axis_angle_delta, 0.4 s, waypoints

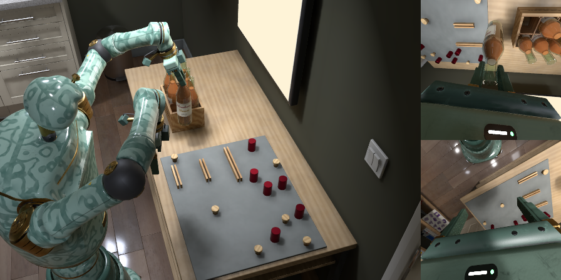R 346 45 1180, 0 0 -100, 0 100 0, 110. L 416 450 1166, 34 1 -94, -3 100 0, 27. Base. Camera 499 -907 2161, 1 72 -69, 100 -2 -1

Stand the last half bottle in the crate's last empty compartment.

right position: 0.0 0.0 0.0; rotation: -0.08 -1.00 0.03 0.1
left position: -3.7 13.0 -0.3; rotation: 0.00 0.00 1.00 13.2; gripper: 0.0
base: 0.0 0.0 0.0
